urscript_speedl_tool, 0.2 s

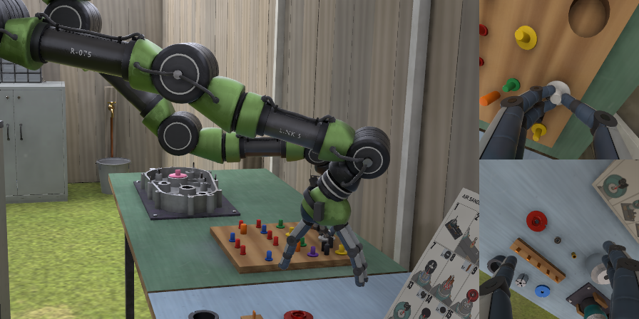R 161 434 1144, 0 100 -1, 90 0 -44, 126, tips 0 -75 146, 12 74 147, -12 74 147. L 245 522 1651, -7 100 -4, 83 8 55, 5, tips 0 10 144, 12 -14 146, -12 -11 146. Base. Camera 567, 1 20 98, 100 -3 0

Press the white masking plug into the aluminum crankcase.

speedl(in_tool([0.000, 0.000, 0.000, 0.00, 0.00, 0.00]), a=5) # right
rq_move(0) # right
set_thumb([0.000, 0.000, 0.000]) # right
set_index([0.000, 0.000, 0.000]) # right
set_middle([0.000, 0.000, 0.000]) # right
speedl(in_tool([0.003, -0.005, -0.080, 0.00, 0.00, 0.00]), a=5) # left
rq_move(255) # left
set_thumb([0.000, -0.009, -0.006]) # left
set_index([0.000, 0.010, -0.005]) # left
set_middle([0.000, 0.007, -0.003]) # left
set_base([0.000, 0.000, 0.00])
